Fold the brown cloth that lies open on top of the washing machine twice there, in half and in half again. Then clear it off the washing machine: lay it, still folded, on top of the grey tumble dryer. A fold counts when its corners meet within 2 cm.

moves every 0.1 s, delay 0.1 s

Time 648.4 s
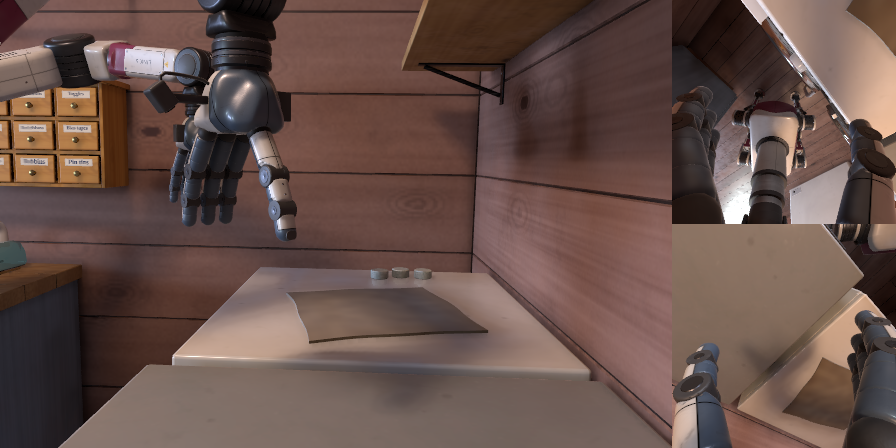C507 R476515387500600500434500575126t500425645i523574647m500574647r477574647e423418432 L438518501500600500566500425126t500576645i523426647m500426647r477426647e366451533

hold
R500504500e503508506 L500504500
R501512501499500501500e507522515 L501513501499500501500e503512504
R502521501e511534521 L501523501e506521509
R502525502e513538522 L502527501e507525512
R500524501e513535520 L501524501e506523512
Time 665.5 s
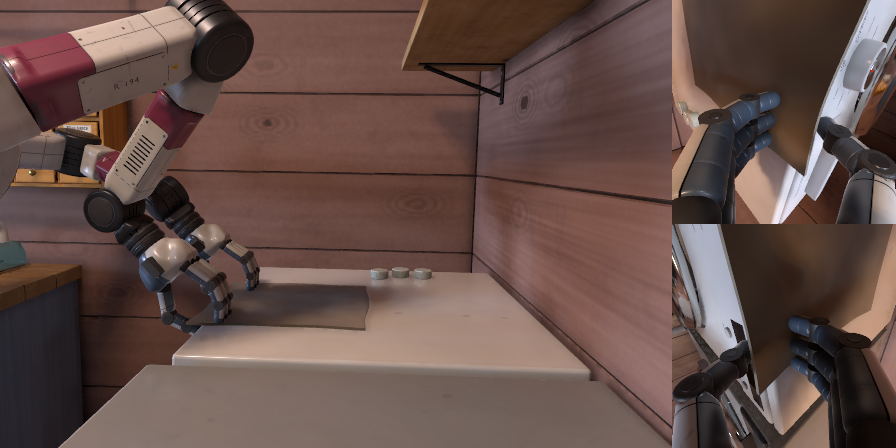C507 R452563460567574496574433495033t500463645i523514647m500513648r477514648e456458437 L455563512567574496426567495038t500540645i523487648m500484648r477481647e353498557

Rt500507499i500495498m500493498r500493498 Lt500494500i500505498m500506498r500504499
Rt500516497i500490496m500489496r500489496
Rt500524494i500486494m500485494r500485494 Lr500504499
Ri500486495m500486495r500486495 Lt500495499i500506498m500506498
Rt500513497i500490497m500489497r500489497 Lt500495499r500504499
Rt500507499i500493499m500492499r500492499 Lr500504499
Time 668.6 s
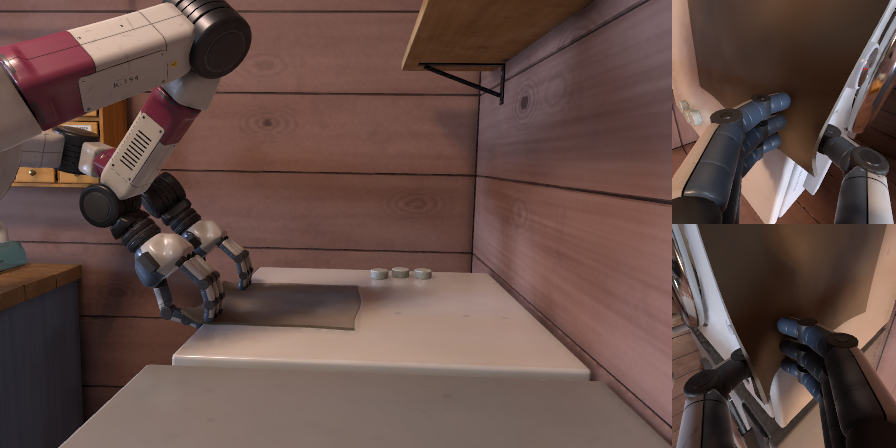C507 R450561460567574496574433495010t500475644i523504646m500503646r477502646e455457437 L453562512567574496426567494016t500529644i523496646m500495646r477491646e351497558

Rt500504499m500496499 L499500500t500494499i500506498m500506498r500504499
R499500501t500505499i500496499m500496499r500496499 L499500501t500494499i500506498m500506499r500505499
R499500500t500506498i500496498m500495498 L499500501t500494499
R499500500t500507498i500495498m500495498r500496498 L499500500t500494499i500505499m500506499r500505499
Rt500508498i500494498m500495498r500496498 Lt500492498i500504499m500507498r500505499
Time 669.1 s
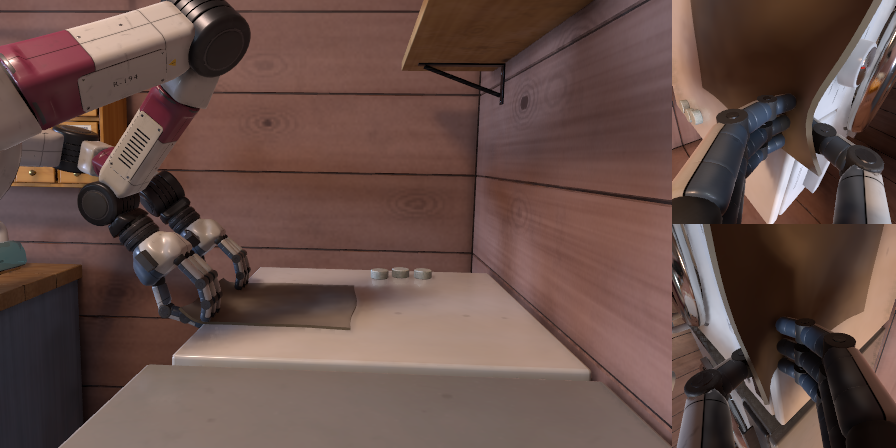C507 R449560460567574496574433495007t500476644i523502646m500500646r477499646e455456437 L453561512567574496426567495007t500524644i523502645m500499646r477496645e351496558

Rt500509498m500494498 Lt500491497i500504498m500508497r500505498
R499501500t500510497r500496498 Lt500490497i500504498r500506498
Rt500511497i500493497m500493497r500495498 Lt500489497m500508497
Ri500492497 Lt500488496i500504498m500509496r500506498
Rt500512496m500492496r500495498 Lt500490496i500503498m500508496r500505498
Rt500513495i500491496 Lt500494498i500501499m500506497r500503499
Rt500514495m500491496r500494497 Lt500498500i500499501m500504499r500501500
R500501500t500515494i500490495
R501499500499500502500t500516494m500491495 L500499500500500502500t500497499m500504498
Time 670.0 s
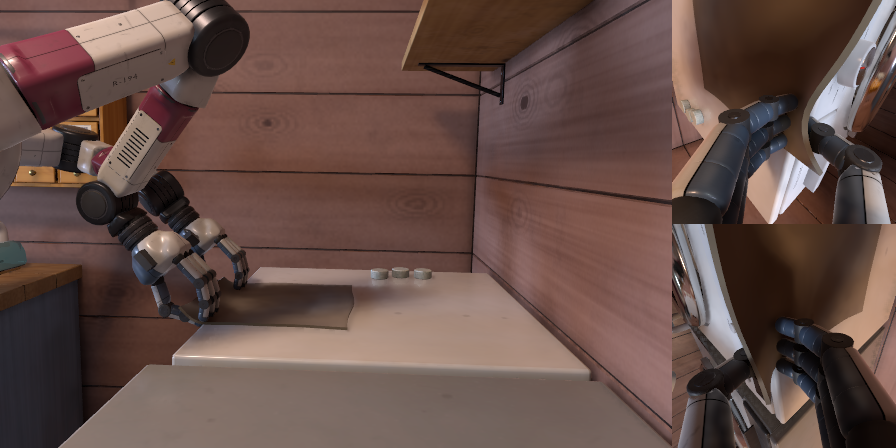C507 R449560460567574496574433495005t500478644i523501647m500500647r477497645e455456438 L453561512567574496426567495007t500523644i523503645m500499647r477498646e351496558

R501495500500500503500t500516494i500489495m500490495r500493497 L500494500500500503500t500495498i500501499r500502499
R501488500500500506500t500517494 L502487500500500506500t500494498m500505498r500503499e506486497
R502481500500500509500t500517493i500489495m500489494r500493496 L502481501500500509500t500494498i500502499m500505498r500503499
R503476499500500512500t500517493e514483456 L503475500501500512500t500494498e507484496
R504474498501500514500t500518493i500493496m500488494r500493496 L504473500502500514500t500494498i500502499m500505497r500502499e517469487
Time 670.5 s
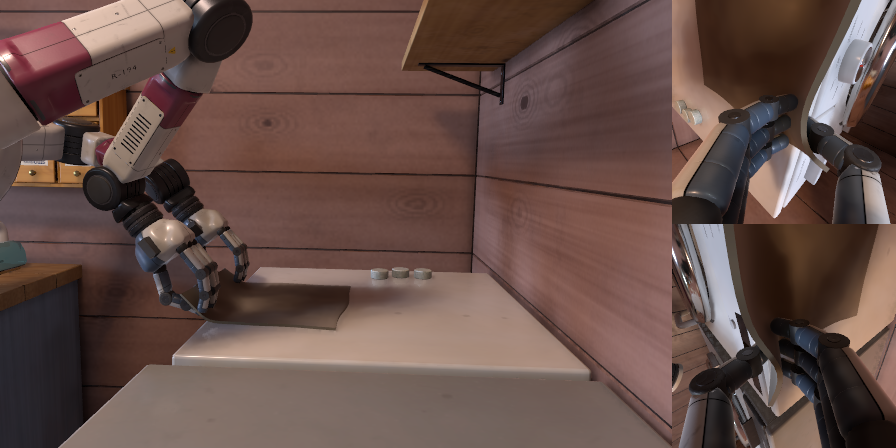C507 R449555461561579496579439495002t500480643i523496645m500500647r477495645e457451430 L453556512561579496421561495004t500521644i523503645m500500647r477500645e353490557

R504475499501500516500t500518492i500493496 L504475500502500516500t500493498m500506497r500502499e521466483
R504477499501500517500t500519492i500492496m500487494 L505476501502500517500t500492498i500502499r500502499
R503479499501500517500r500492496 L504479501501500518500t500491497i500503499
R504479499501500517500 L504479501501500517500t500490497m500507497r500502500
R503480499502500516500m500487493 L504479501502500516500t500489496i500503498r500502499
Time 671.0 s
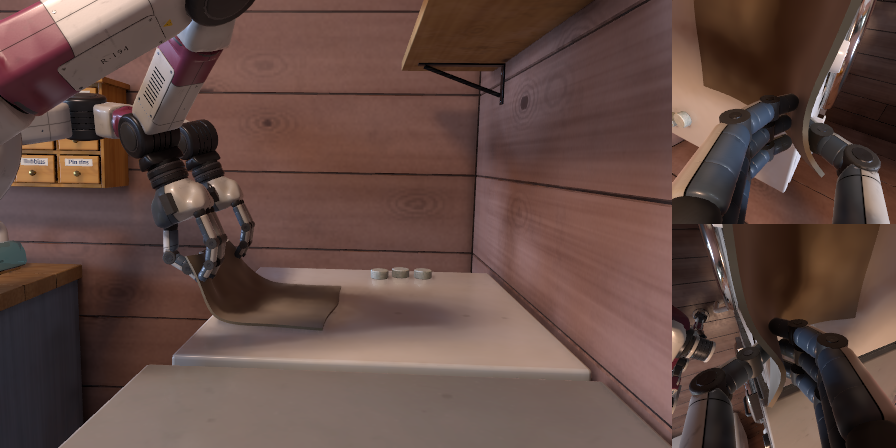C507 R450544460540592497592460494002t500481643i523496645m500500647r477495644e464446404 L454544512539592497408539496003t500521644i523504645m500500646r477502644e363477549

R503482499501500515500r500493496 L503481501502500515500i500503498m500508496r500502499
R502487499501500511500t500520491 L503487501501500511500t500487495r500502499
R502492500500500507500 L502493502501500507500i500504498m500509496
L501497502t500486494r500502499
Lt500485494
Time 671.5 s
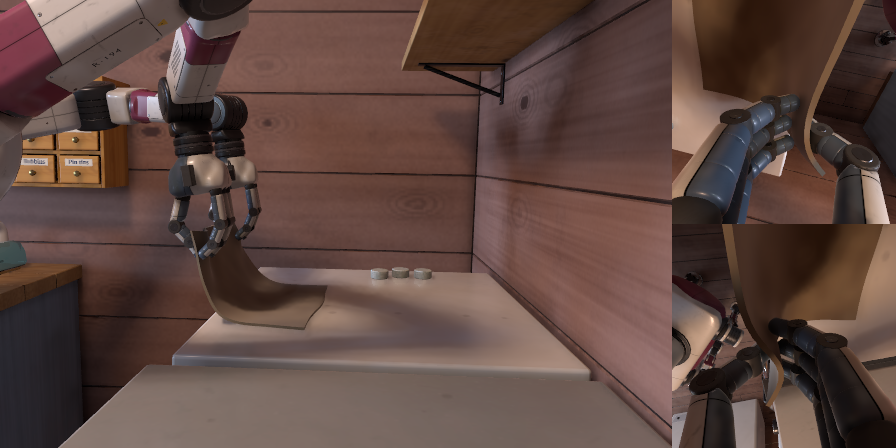C507 R451535460515599499599485493002t500480644i523495645m500500646r477495644e467449390 L455536512516599498401516497003t500521644i523505644m500500646r477505643e372473541

R500501499500500500500 Li500505497m500510495r500502499
L500501501t500483493
Lm500511495
Lt500482492i500506497r500502499
Lt500481492m500512494
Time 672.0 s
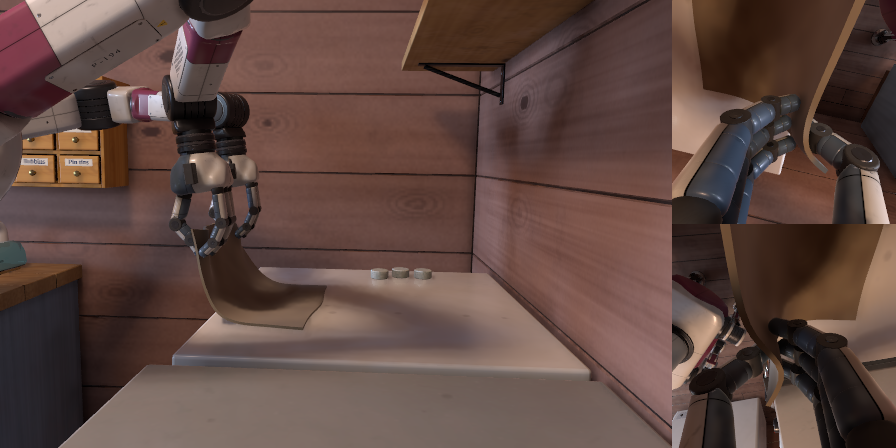C507 R451534460513599499599487493002t500480644i523495645m500500646r477495644e467449389 L455535512514599499401514497003t500521644i523506644m500500646r477507642e372473540

R502501499 L502502501
R505503498500500502500 L506503501500500499500t500480491r500501499
R511505498500501504500 L512505500500501498500
R518508497500502507500e509517488 L519507499500501497500m500513494
R524512496500502508500e511522486 L524510498500502496500
R527515495500502507500 L527513497500502496500
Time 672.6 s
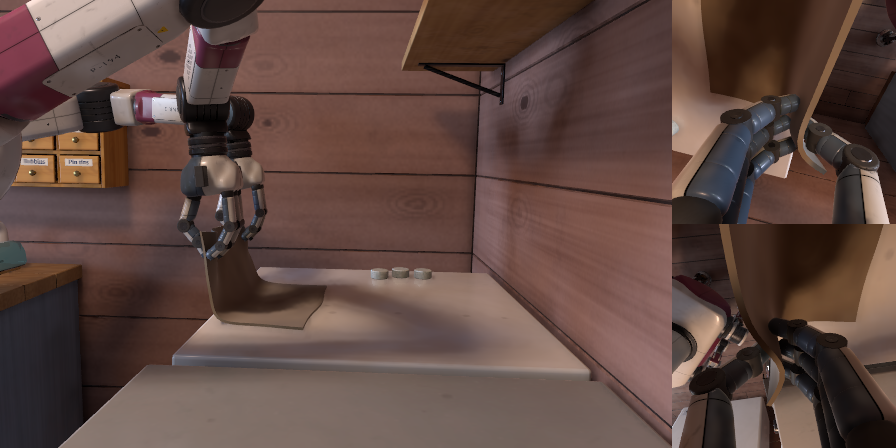C507 R455536460508600500599492492002t500480644i523495645m500500646r477495644e469453386 L459536512516599498401516497003t500520644i523506644m500500646r477509641e375474538

R526517496500501504500 L526516498500501497500
R524519497 L525518499
R521519497500500500500 L523520499
R519519496 L520519499
R516518497 L517518499
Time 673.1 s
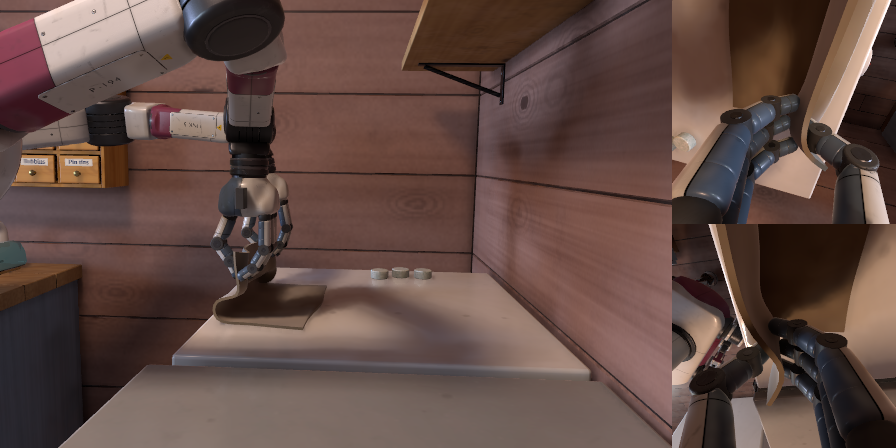C507 R468544458500600500599500490002t500480644i523495645m500500646r477495644e473461383 L473544510519598497402519499003t500520644i523506644m500500646r477509641e384482529

R514518498 L515518499
R512518498 L513517500
R511517498e504511500 L512516500
R509513498 L509512500
R506509498 L506509499
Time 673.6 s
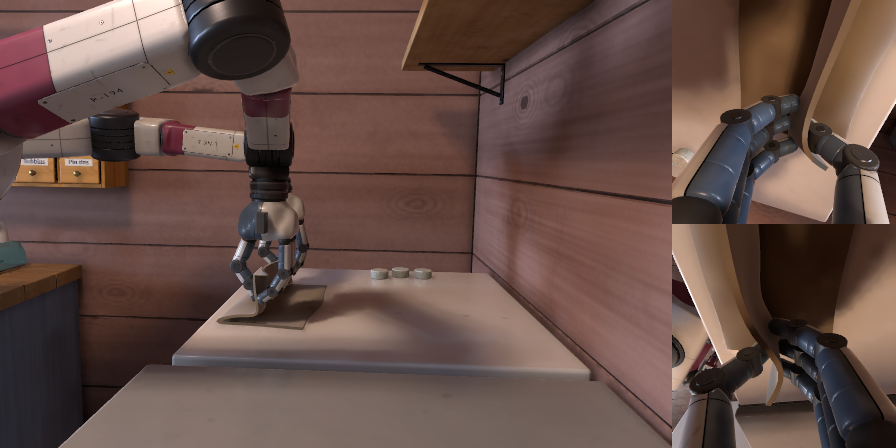C507 R475553457500600500599500490002t500480644i523495645m500500646r477495644e475466383 L480553510520598497402520499003t500520644i523506644m500500646r477509641e390489520

R503505499 L503505501
Li500507496
L501503501
hold
R500502499 L500502501
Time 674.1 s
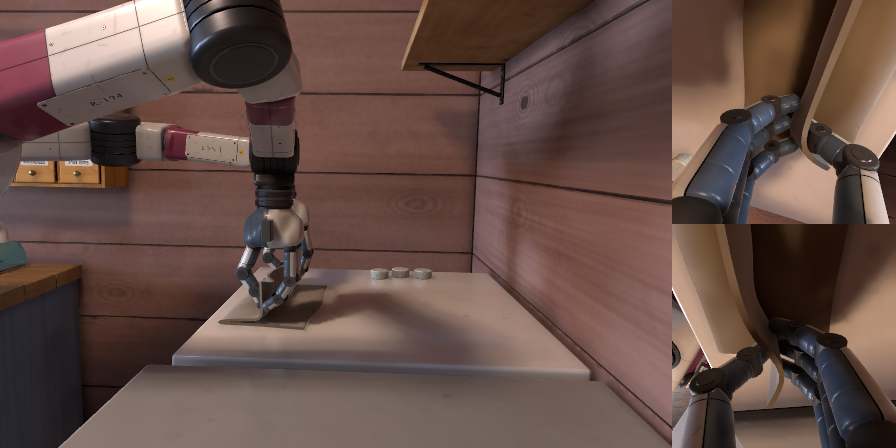C507 R477555457500600500599500490002t500481644i523495645m500500646r477495644e475467383 L482555509520598498402520499003t500520644i523506644m500500646r477509640e392491517

Rt500519492i500493496m500488494 Li500506497m500513494r500500501
R501501499t500512495i500503499m500498497r500503499 L500501501t500488495i500496500m500503497r500491504
R502500499t500498500i500517502m500516501r500517502 L501500501t500501499i500482502m500484500r500476506
R503498499t500488501i500528502m500522500r500530502 L502498501500501499500t500511501i500470502m500478500r500463505
R503495500t500485502i500525501m500527500r500526501 L504495500t500515502i500474502m500473500
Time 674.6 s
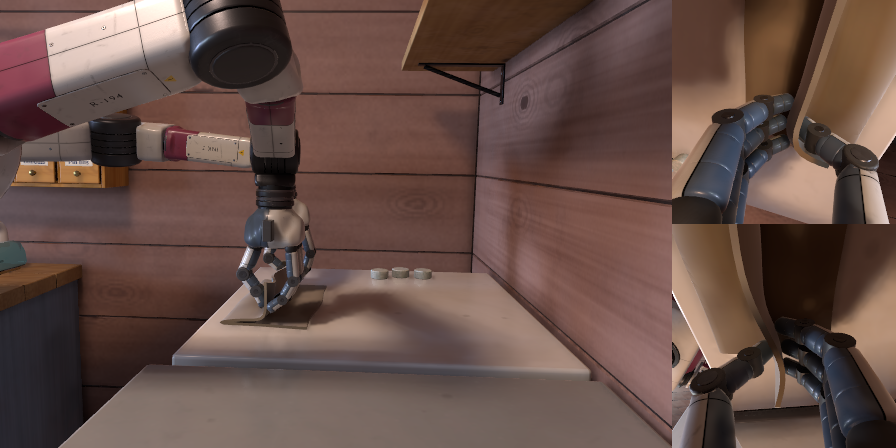C507 R477555457500600500599500490009t500481643i523505646m500508646r477505645e475467383 L483555510520598498402520499009t500519643i523496645m500492646r477495645e392491517

R504490500i500517500m500519500r500518501 L504490499500500499500t500512502i500482501m500482500r500481500
R505485499t500494501i500512500r500511500 L504485498500500498500i500489500m500490500
R503476500 L502476500500500496500r500496500
R499470501 L499469501499500494500
R497467501e496490495 L496467501499500493500
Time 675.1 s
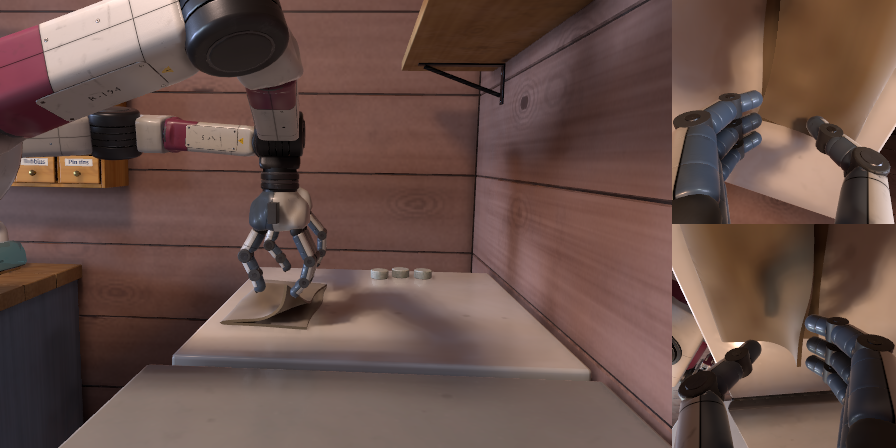C507 R479546457500600500599500490045t500468645i523529646m500530646r477530646e474465382 L484547510525597498403525500044t500532645i523471646m500470646r477470646e391488517

R497470500 L496470500499500493500
R499478500 L498477500499500495500
R499485500 L499485500499500497500
R499493500 L499493500
hold
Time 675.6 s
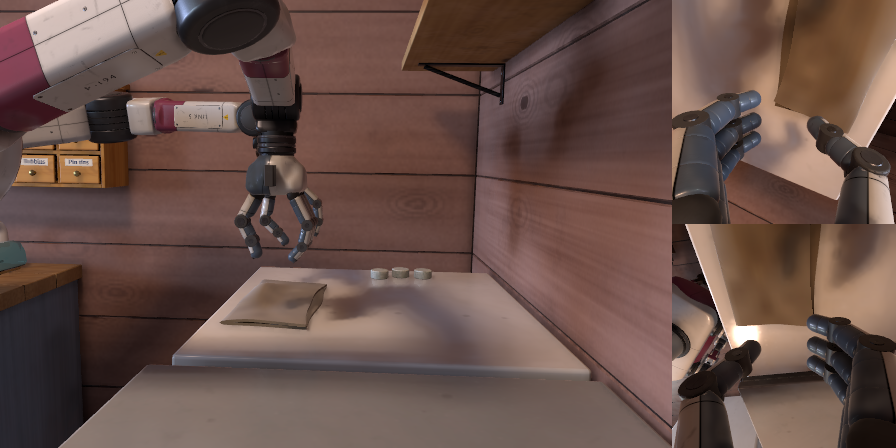C507 R478534457500600500599500490045t500468645i523530646m500530646r477530646e472460379 L483535509534594497406534499044t500532645i523470646m500470646r477470646e385480526

hold
R500500500
L500500500
R500500501500502500500t500491500i500509500m500509500r500509500 L497500501
R500502503500505500500t500483500i500517500m500517500r500517500 L492499502
R500504506500509500500t500476500i500524500m500524500r500524500 L482496504500499501500
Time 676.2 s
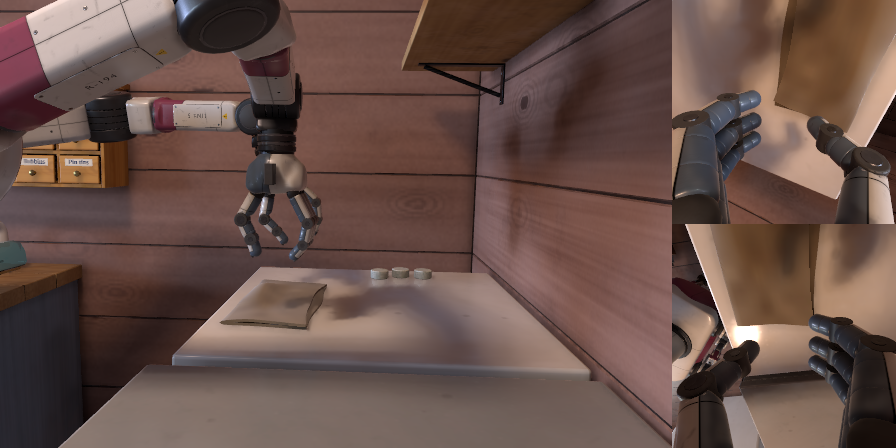C507 R478534457500600500599500489048t500467645i523532646m500532646r477532646e472459380 L483535510534594496406534499044t500532645i523470646m500470646r477470646e385480527

R500506509500515500500t500475500i500525500m500525500r500525500 L470494506500499502500
R500508512500519500500t500471499i500526500m500526500r500526500 L462493507500499503500
R500509513500522500500t500479500i500516501m500515501r500515501e502500515 L458492508500499503500
R500509513500522499500i500508500m500508500r500507500e502501515 L456491508500499504500
R500509513500522499500i500505499m500505499r500505499 L456491508500499504500
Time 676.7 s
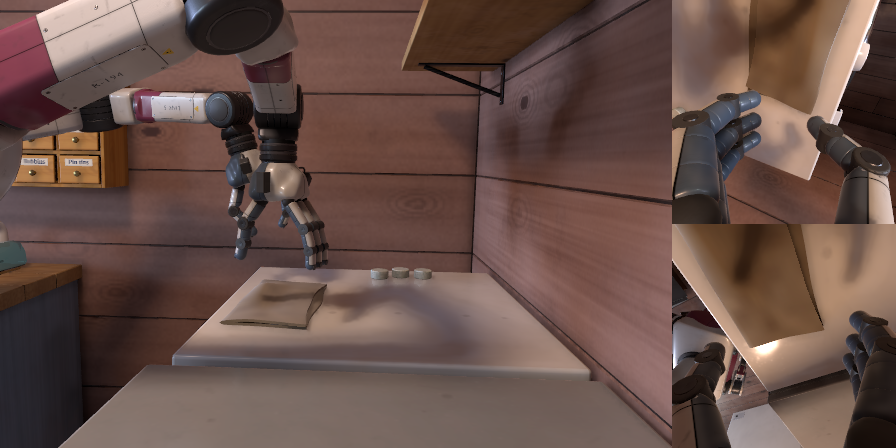C507 R478538462500600499591500458123t500429646i523570647m500570647r477569647e472459386 L465531513531595498405531498044t500532645i523470646m500470646r477469646e373474539

R500508514500522500500t500496499i500504499m500504499 L456492509500497506500
R500508514500522500500t500498499 L457490509499493508500
R500509512500523500500 L459490508499489511500
R500509513500522499500r500501500e500502517 L463490508499486513500
R501509513500522499500 L468491508499485514500
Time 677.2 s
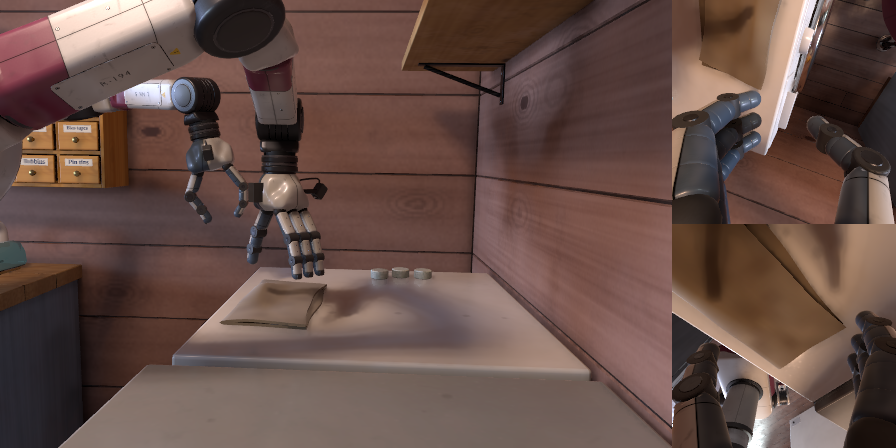C507 R478542469500600499569499428126t500425645i523574646m500574646r477573646e472458395 L444526516521598500403521488044t500532645i523470646m500470646r477469646e359467549

R501509513500522500500 L472492506498485513500
R500509513500522500500 L478493505499487511500
R500509513500522499500 L485495504499491508500
R500508513500522499500 L491497502499495505500
R500508513500522500500e499504516 L496499501500498503500
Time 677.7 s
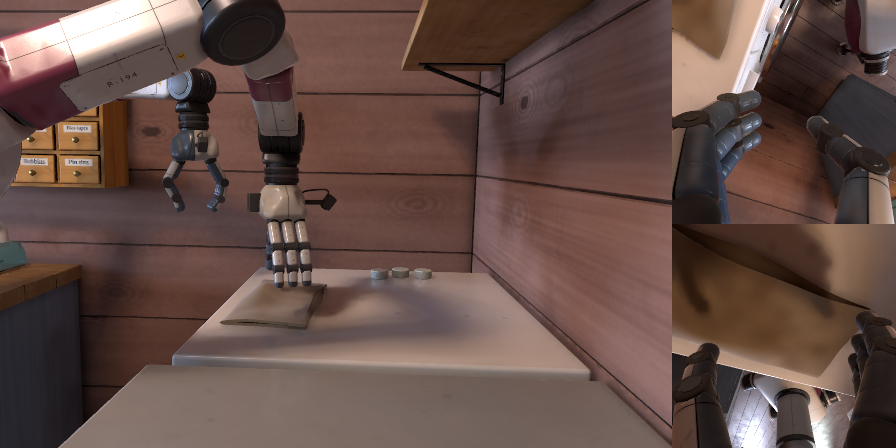C507 R478547476500600498531498405126t500425645i523574646m500574646r477574646e471458404 L430522519502600500406501465044t500532645i523470646m500470646r477469646e355462549

R499510514500522500500e489490526
R500511513500522500500e473470540
R500510512500520499500e465468544 Le501499499
R501513510500518499500e471482540
R502518507500512499500e481495530
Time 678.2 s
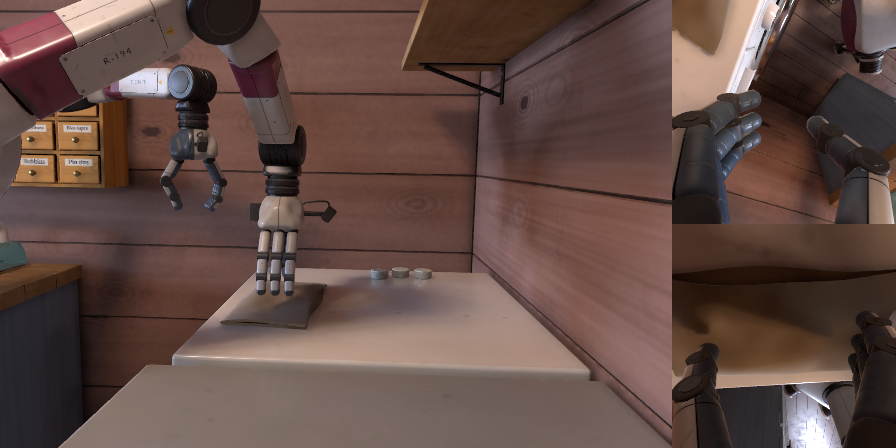C507 R477552483499600498496498400126t500425645i523574646m500574646r477574646e461450420 L429522520500600500407500464044t500532645i523470646m500470646r477469646e356462549

R502517503e490501519
R500513500500501500500e495502511
R500508500e496501507
R500505500e498501504
R500504500500500500500e499500501
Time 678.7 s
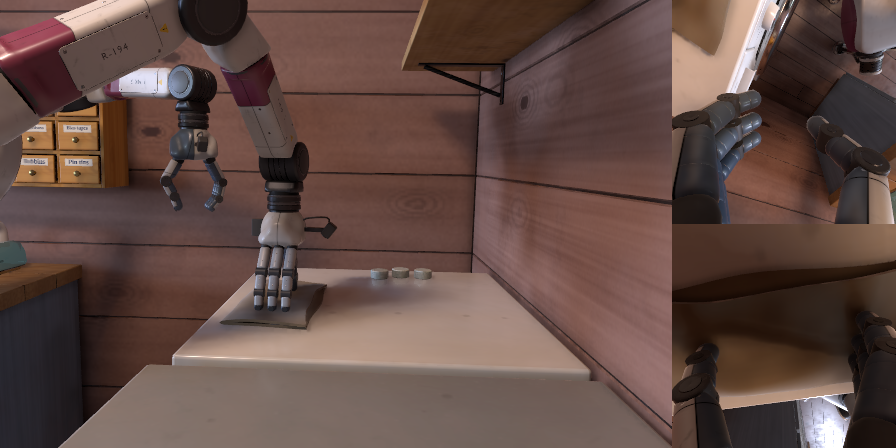C507 R478559484500600498485498401126t500425645i523574646m500574646r477574646e455449430 L429522519500600500407500464044t500532645i523470646m500470646r477469646e356462549

hold
hold
hold
R499503499499498500500
R500503498499495500500r500499501e498499503
R500503495499491500500i500499501e496497502
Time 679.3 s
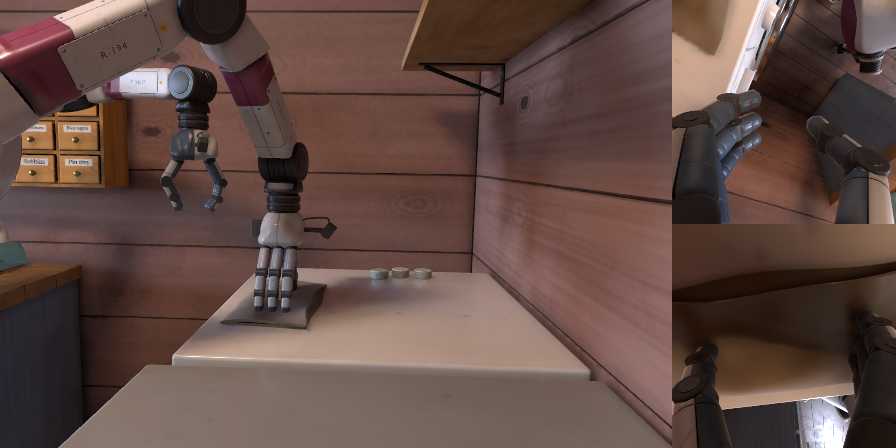C507 R478559484500600499486499401126t500424644i523575646m500574646r477574646e455449430 L429522519500600500407500464044t500532645i523470646m500470646r477469646e356462549

R499503493499487501500t500500501e496496501
R499503491499484501500e496496501
R500503491500483500500t500502501i500499500e501498496
R500503491499482500500
R500503490499482500500r500501499
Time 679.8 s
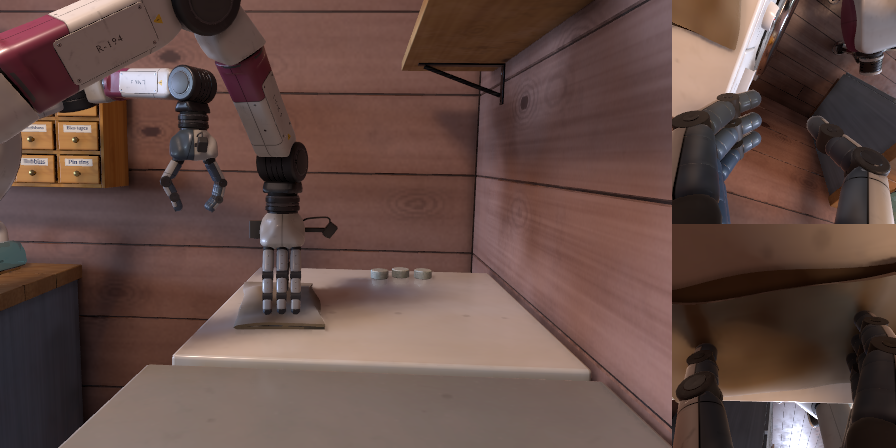C507 R478559481501600499510499401126t500423645i523573647m500574646r477573647e453446430 L429522520500600500407500464044t500532645i523470646m500470646r477469646e356462549

R500503490499482500500t500503501
R499503490499481501500i500501500r500502499
R499503490500481501500m500501501
R500503490500481500500
R500503490499482500500t500503501
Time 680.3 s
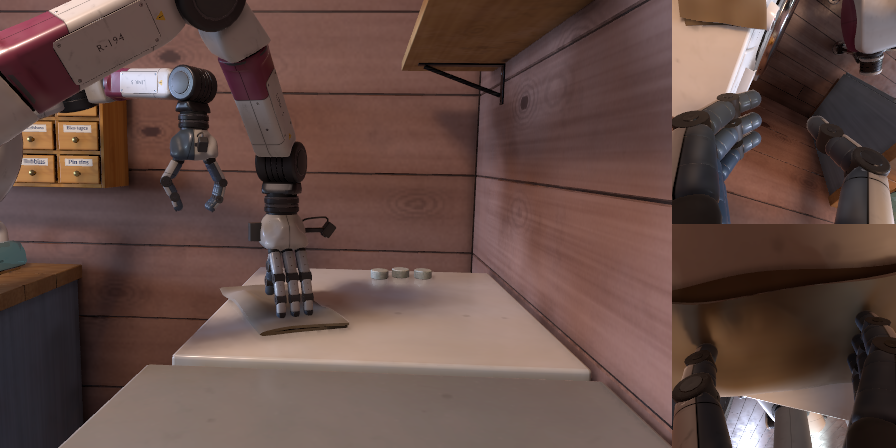C507 R478559477501600499541499409126t500423645i523574647m500575647r477574647e456446425 L430522520500600500407500464044t500532645i523470646m500470646r477469646e356462549

R499503490499482500500t500503502
R500503490499482500500m500500499e508503488
R500503490499482500500
R500503490499481501500i500500499
R500503491499481500500t500504501i500500499
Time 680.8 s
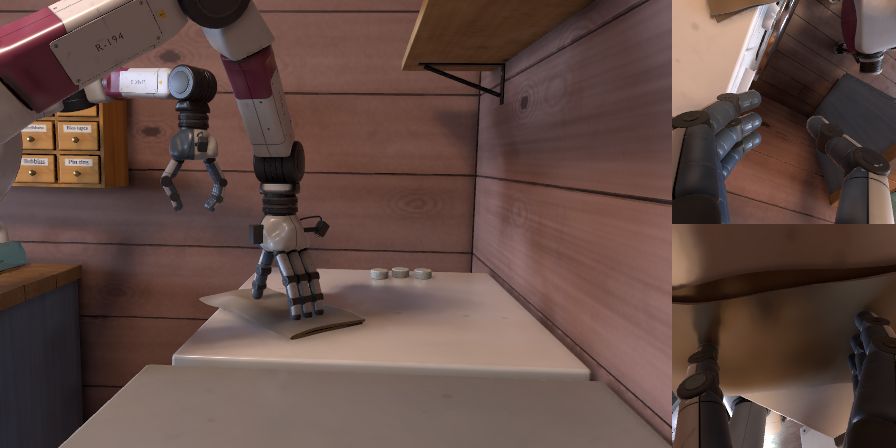C507 R478559472502600499564498423126t500424645i523574647m500574647r477574647e459446419 L429522519500600500407500464044t500532645i523470646m500470646r477469646e356462549

R500503491499482500500r500501499
R500503490499482500500
R500503490499482500500
R500503490499481500500r500501500e506503488
R500503490499481500500e507505488
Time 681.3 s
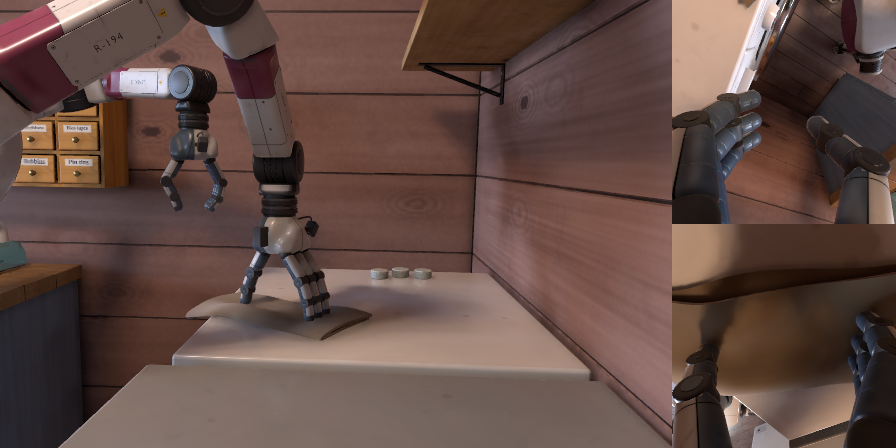C507 R478559468501600500586499450126t500425645i523574646m500574647r477574646e461446413 L429522520500600500407500464044t500532645i523470646m500470646r477469646e356462549

R500503490499482499500i500499501e505502488
R500503490500482499500
R500503490499482500500t500502501
R501503491499483500500
R501503493499485499500
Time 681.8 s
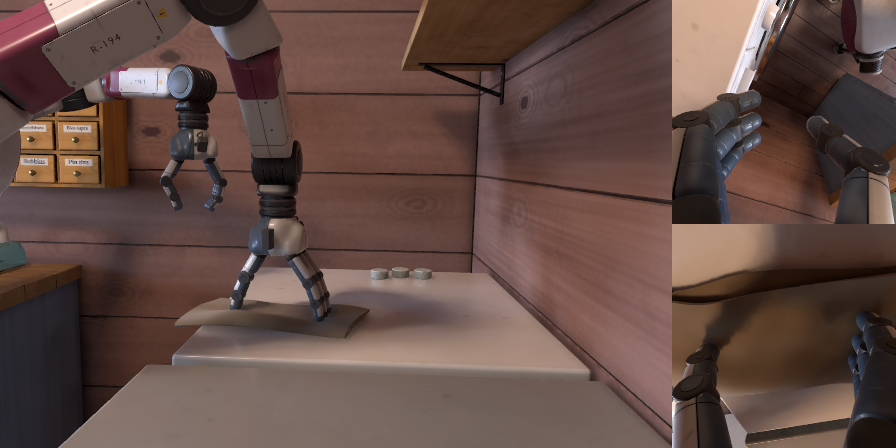C507 R478559463501600500598499479126t500425645i523575646m500574646r477574646e464447406 L429522519500600500407500464044t500532645i523470646m500470646r477469646e356462548

R500503494500488499500m500499500
R500502495500492500500
R500496497499496500500i500498501r500500501
R500489499
R500483500r500499500
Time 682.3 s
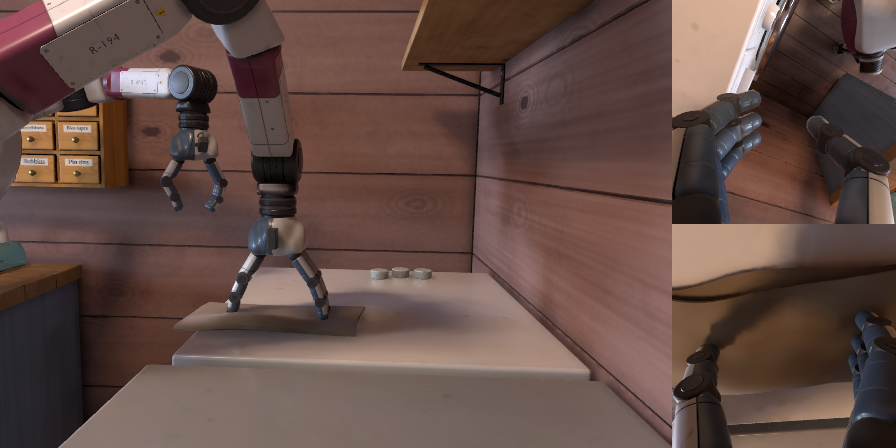C507 R478558461501600500600499492126t500425645i523574647m500574646r477575646e465447403 L430522520500600500407500464044t500532645i523470646m500470646r477469646e356462548

R500482500t500499500i500501500e497494491
R500489500t500498499
hold
hold
hold
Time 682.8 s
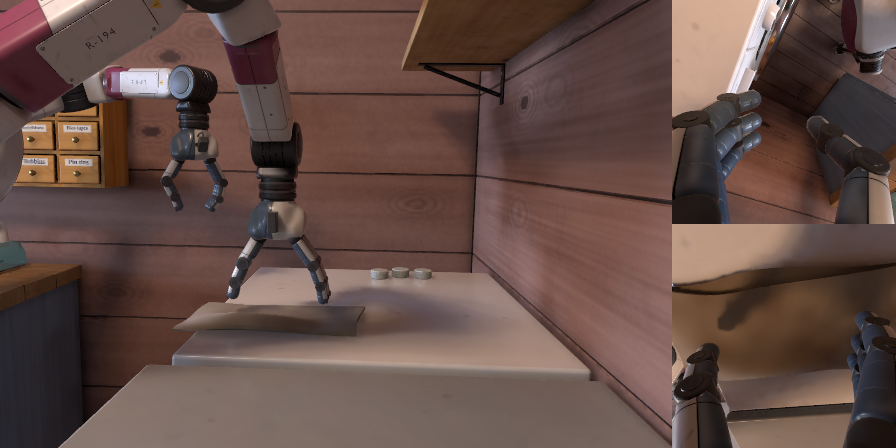C507 R478552461502600500600498493126t500425645i523574647m500574646r477574647e464445400 L430522520500600500407500464044t500532645i523470646m500470646r477469646e356462549

hold
hold
Re504505496
Re509511488
Re513518485
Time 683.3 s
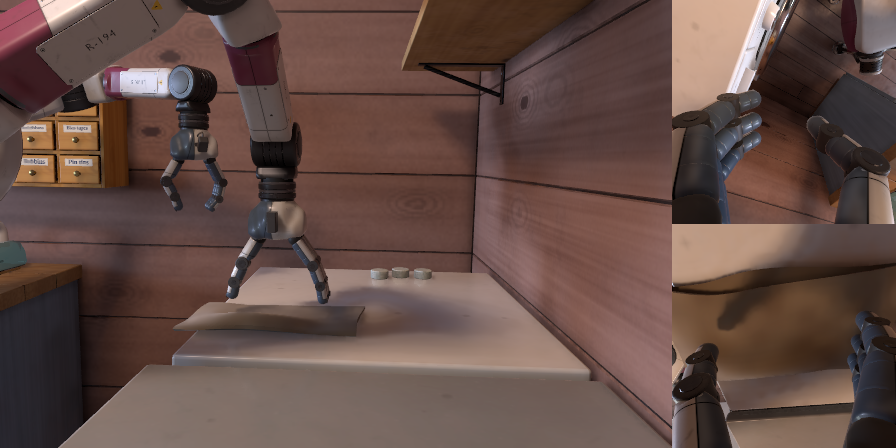C507 R478552461502600500600498493126t500424645i523574647m500574646r477574647e464446400 L429522520500600500407500464044t500532645i523470646m500470646r477469646e356462549

Rt500501500i500499500m500499500r500499500e515523483
R497499501500500499500t500510500i500490500m500490500r500491500e509514488
R491497501500500497500t500512500i500488500m500487500r500488500e501502498
R480493502500500493500t500511500i500490499m500488500r500489500
R469490503499500490500t500508500i500490499m500489500r500489500e486478512
